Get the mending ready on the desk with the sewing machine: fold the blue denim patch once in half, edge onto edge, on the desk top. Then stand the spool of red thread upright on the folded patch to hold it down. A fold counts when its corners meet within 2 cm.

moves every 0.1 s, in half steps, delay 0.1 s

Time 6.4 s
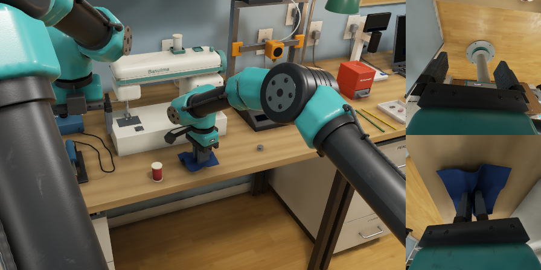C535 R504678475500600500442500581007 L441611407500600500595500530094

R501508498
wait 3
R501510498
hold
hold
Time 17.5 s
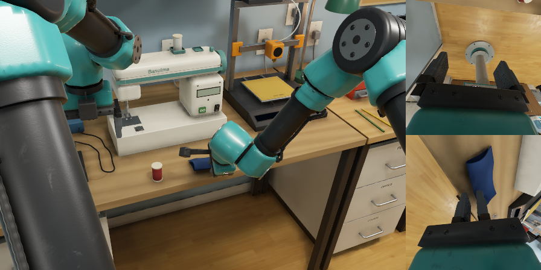C535 R515673460489584553482446582015 L446617411500600500595500530094

R505468493476500495540 L541548533
R512468496479500494540 L541548533
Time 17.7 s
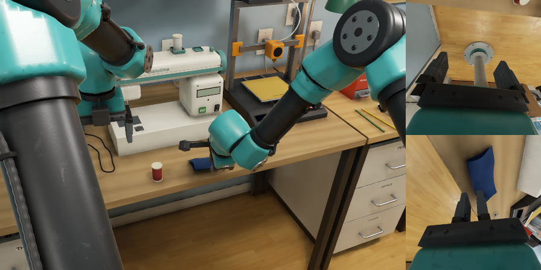C535 R515669459490589545481454587015 L450623415500600500595500530094

R520468499481500495540 L541550533
R536466501482500496540 L544552536
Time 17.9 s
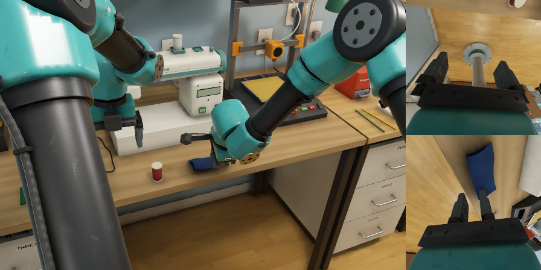C535 R516666459491592538480461590029 L455628418500600500595500530094

R563466509486502497540 L551560541500502500500
R582464516491502496540 L556566545
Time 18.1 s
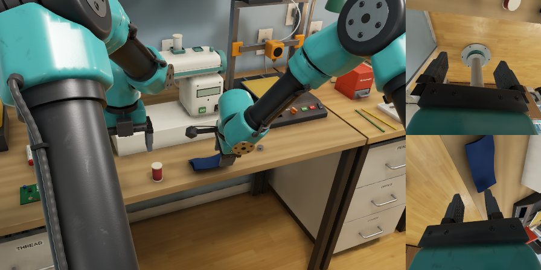C535 R521662459492594532479467592047 L460634422500600500595500530094

R591464519493500497540 L556568545
R589464519493500497533 L551562541
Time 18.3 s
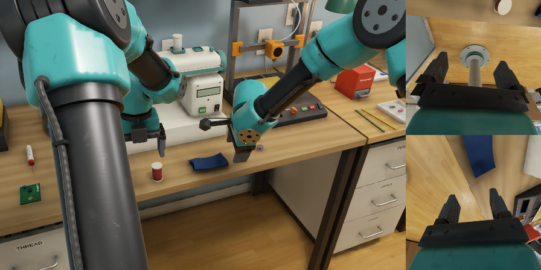C535 R531658461493595529479470593065 L466642427500600499596500529094

R591464519493500497500 L546554537
R591464519493500497500 L539546532
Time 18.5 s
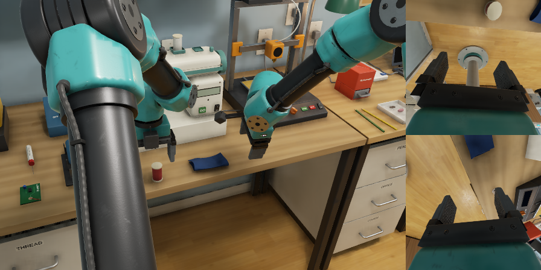C535 R540654463493596526479473594083 L472648432500600499596500529094

R587466518493500497500 L529536526
R581468518493500497500 L520526516
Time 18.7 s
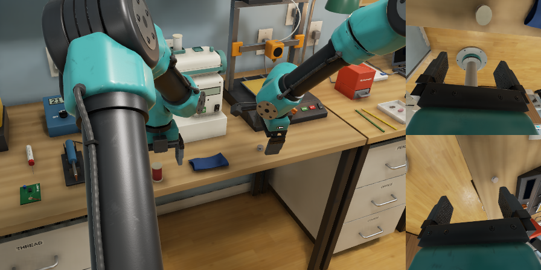C535 R550650465494597524479476595094 L476653435500600499596500529094

R573472515493500497500 L510512508
R554478510
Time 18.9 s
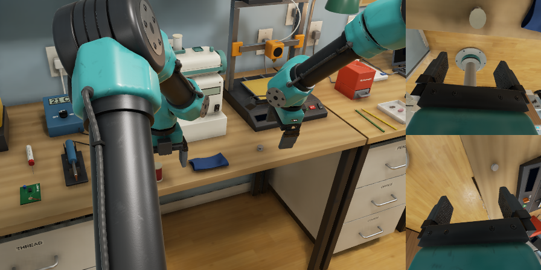C535 R559646467495598521479478595094 L477656436500600500596500529094

R526488505
hold
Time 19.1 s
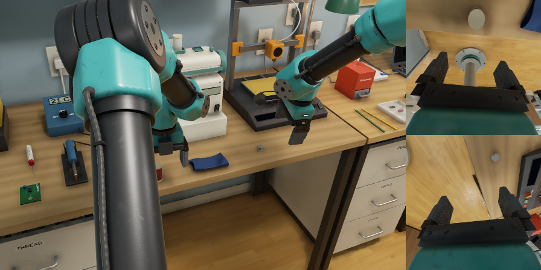C535 R564644468495598520479480596094 L478656437500600500596500529094

hold
R500502500
hold
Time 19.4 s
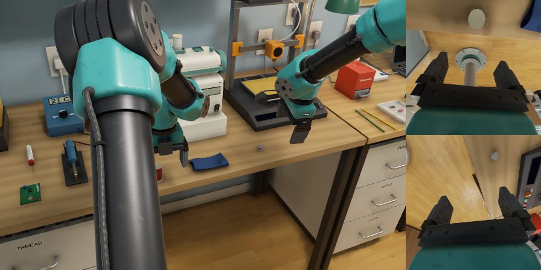C535 R564644468495598520478480596094 L478656437500600500596500529094

L499502502500500500462
L493514519
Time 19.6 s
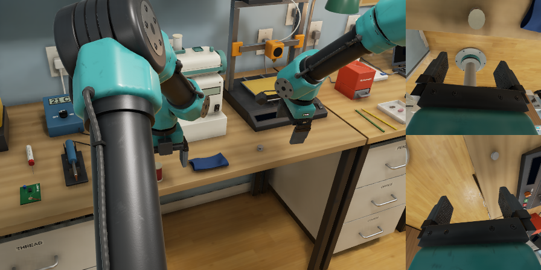C535 R564644468495598520479480596094 L478656437500600500596500529094

L484528537
L480540546
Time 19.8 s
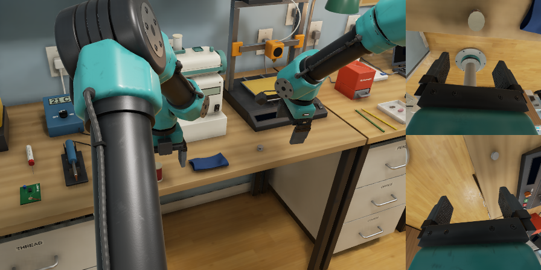C535 R564644468495598520479480596094 L477657438500600500596500529083

L480546546
L487548536
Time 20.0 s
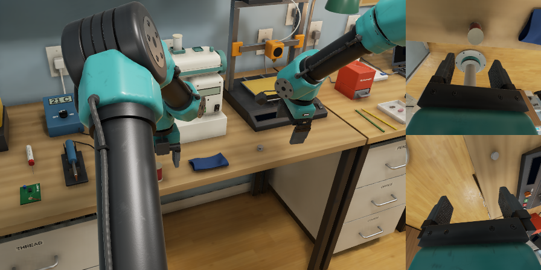C535 R564644468495598520479480596094 L475661443500600500596500529065

L493548523
L497540514
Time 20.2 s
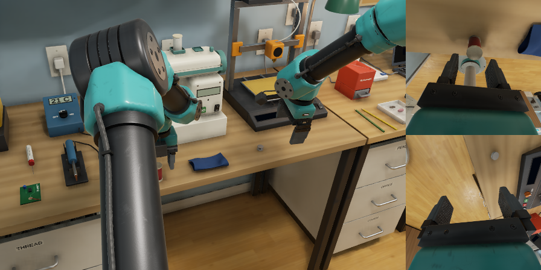C535 R564644468495598520478480596094 L473666448500600499596500529056

L496530511
L498518506
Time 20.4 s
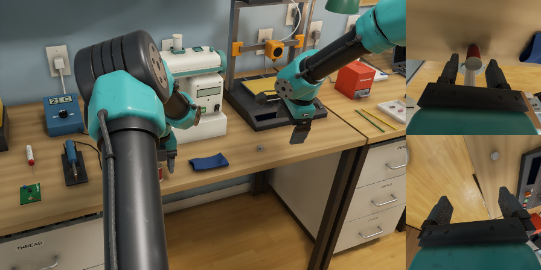C535 R564644468495598520478480596094 L473671449500600499596500529056

hold
hold
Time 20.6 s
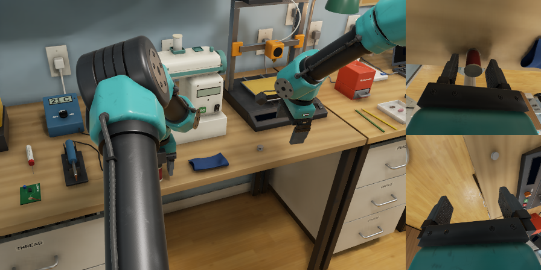C535 R564644468495598520478480596094 L472673450500600500596500529056

L500500500500500500467
hold
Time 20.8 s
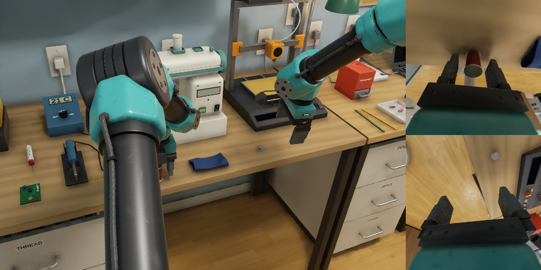C535 R564644468495598520478480596094 L472673450500600500596500529056

hold
L500502500
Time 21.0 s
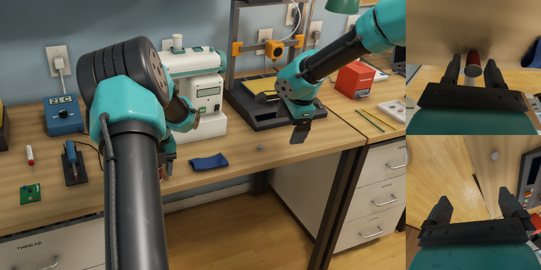C535 R564644468495598520478480596094 L472673450500600500596500529045

hold
hold
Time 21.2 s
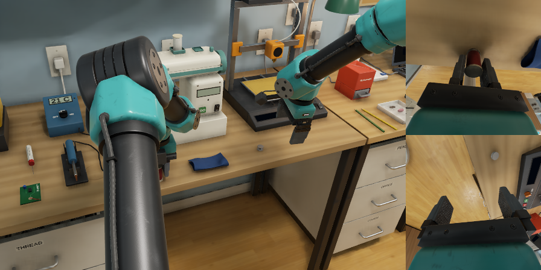C535 R564644468495598520478480596094 L472673450500600500596500529029

hold
L500500500
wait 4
L509474505
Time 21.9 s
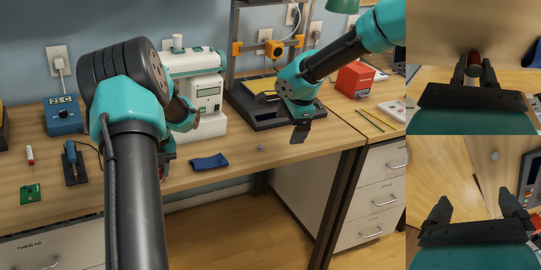C535 R564644468495598520478480596094 L472673450500600500596500529029

L520448510
L538442519
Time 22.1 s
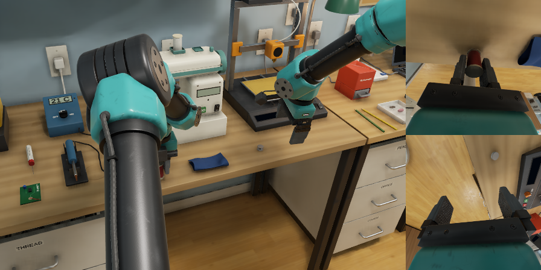C535 R564644468495598520478480596094 L474669451500600500596500529029

L554454527500500500500
L573478534
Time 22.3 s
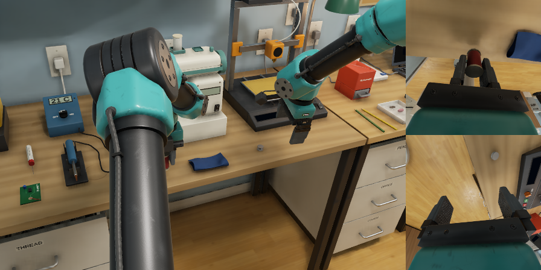C535 R564644468495598520478480596094 L478663453500600500596500529029

L579500539
L581510541
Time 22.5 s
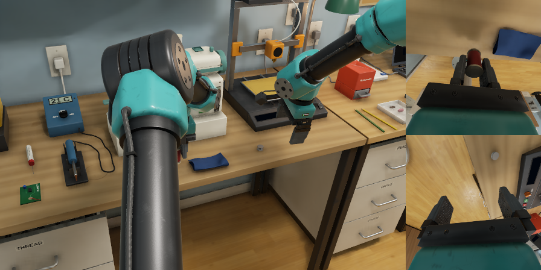C535 R564644468495598520479480596094 L487662457500600500596500529029

L579510539
L574510536
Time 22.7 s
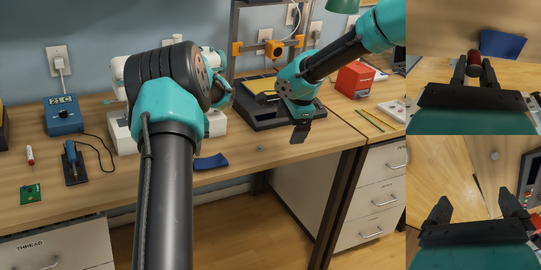C535 R564644468495598520479480596094 L496663461500600500596500529029

L565508533
L552508526
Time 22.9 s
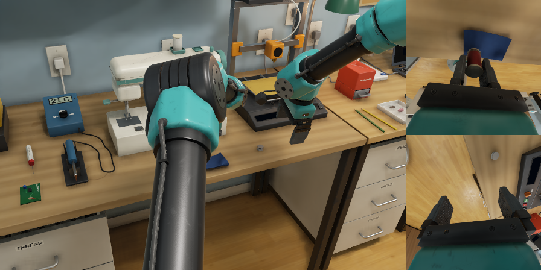C535 R564644468495598520479480596094 L504664465500600500596500529029

L542506520
L524504511
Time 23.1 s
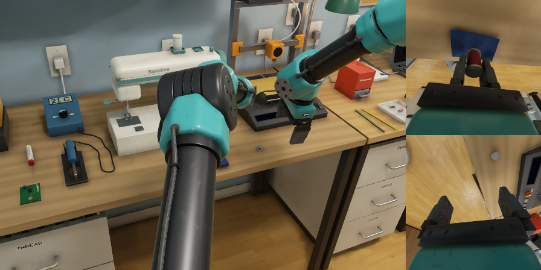C535 R564644468495598520478480596094 L509665468500600500596500529029

hold
hold
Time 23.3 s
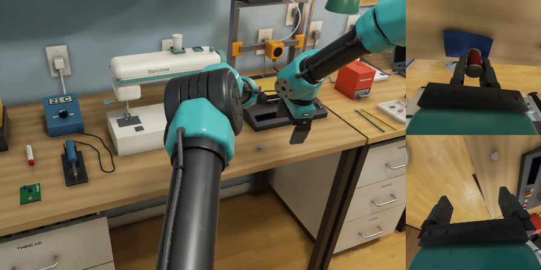C535 R564644468495598520478480596094 L511665469500600500596500529029

hold
L500512506
L500526511
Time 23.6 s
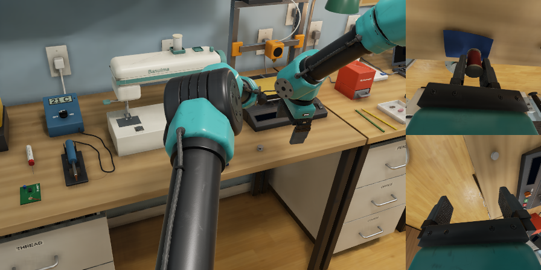C535 R564644468495598520478480596094 L511665469500600500596500529029

L501530509
L500526504
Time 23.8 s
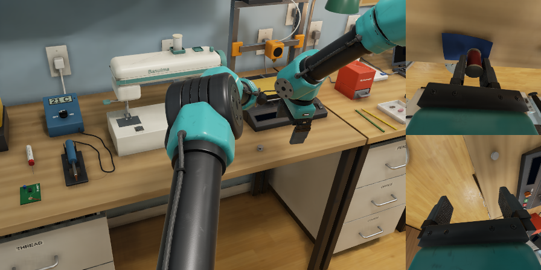C535 R564644468495598520479480596094 L511668470500600500596500529029

L500522500
L500518500
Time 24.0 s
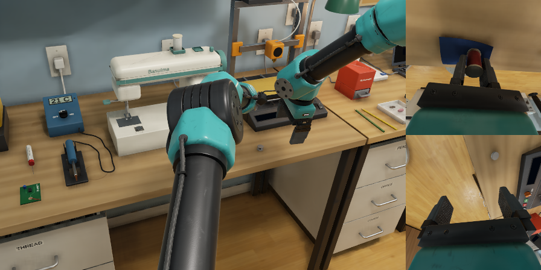C535 R564644468495598520478480596094 L511671471500600500596500529029

hold
hold
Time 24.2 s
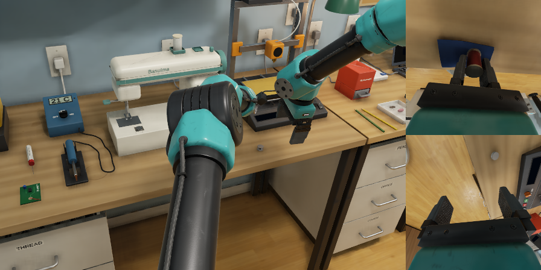C535 R564644468495598520478480596094 L511673471500600500596500529029

hold
hold
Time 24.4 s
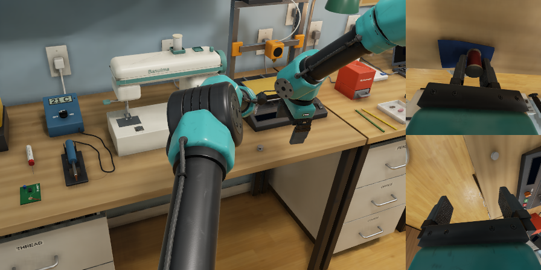C535 R564644468495598520478480596094 L511673471500600500596500529029

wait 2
L501504498500500500527
hold
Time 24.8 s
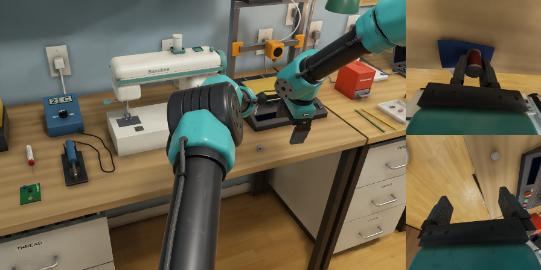C535 R564644468495598520478480596094 L511673471500600500596500529029

hold
hold
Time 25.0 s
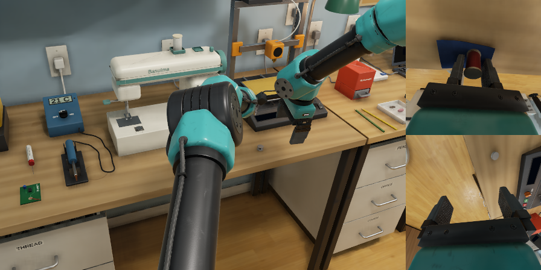C535 R564644468495598520478480596094 L511673470500600500596500529040

hold
hold
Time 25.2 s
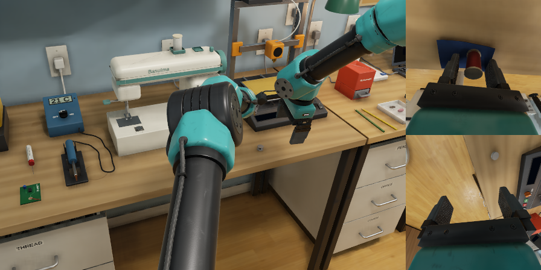C535 R564644468495598520479480596094 L511673470500600500596500529056

hold
L500484500
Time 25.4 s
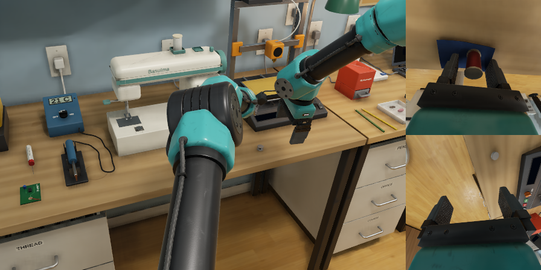C535 R564644468495598520478480596094 L511673470500600500596500529056

L500462500
L501440496
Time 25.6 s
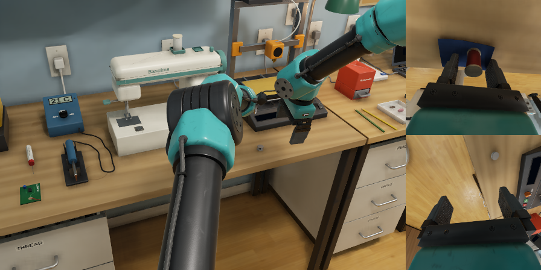C535 R564644468495598520478480596094 L511671470500600500596500529056

L500426487
L501424470
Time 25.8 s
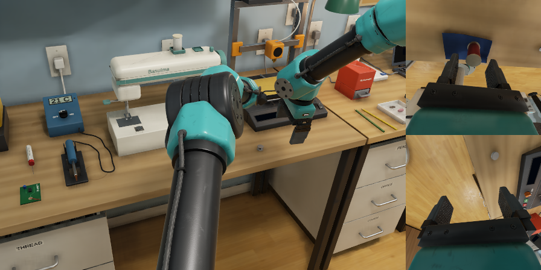C535 R564644468495598520478480596094 L511664470500600500596500529056

L499434451
L502444445
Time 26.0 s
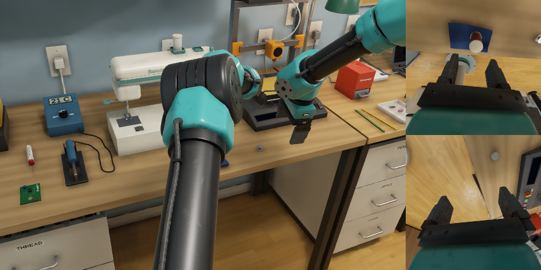C535 R564644468495598520478480596094 L511655466500600500596500529056

L501452447
L501470464
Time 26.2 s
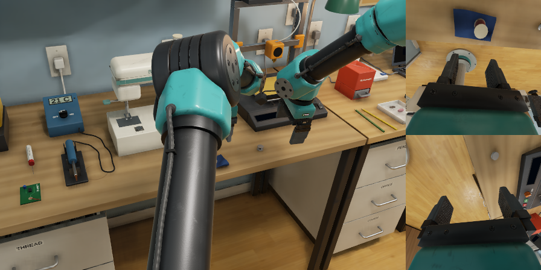C535 R564644468495598520478480596094 L511649459500600501596500529056

hold
L501500498
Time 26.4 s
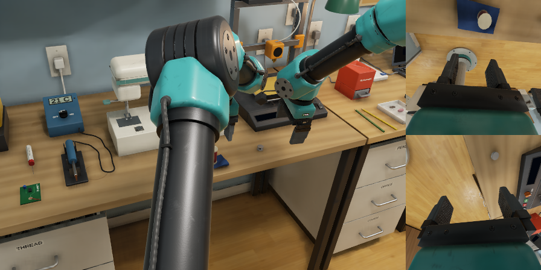C535 R564644468495598520479480596094 L511647456500600500596500529056

hold
hold
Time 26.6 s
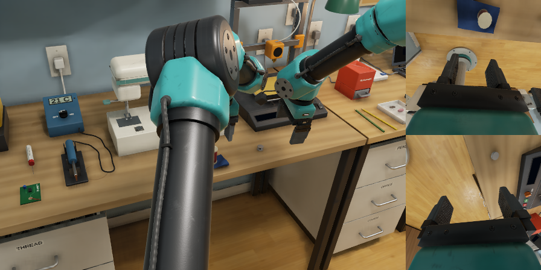C535 R564644468495598520479480596094 L511647456500600500596500529056

hold
hold
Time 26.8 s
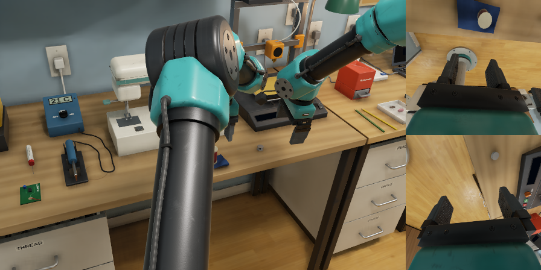C535 R564644468495598520479480596094 L511647456500600500596500529056

hold
hold
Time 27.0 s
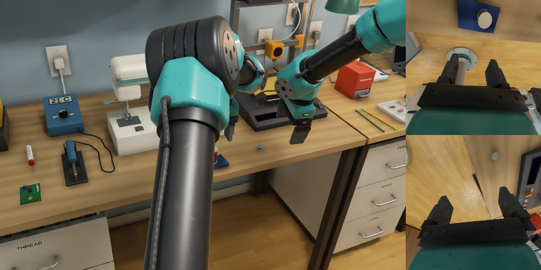C535 R564644468495598520479480596094 L511647456500600500596500529056

hold
hold
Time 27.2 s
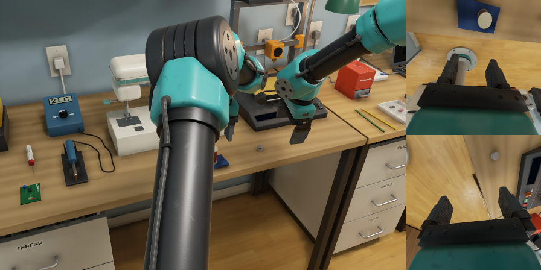C535 R564644468495598520479480596094 L511647456500600500596500529056

done
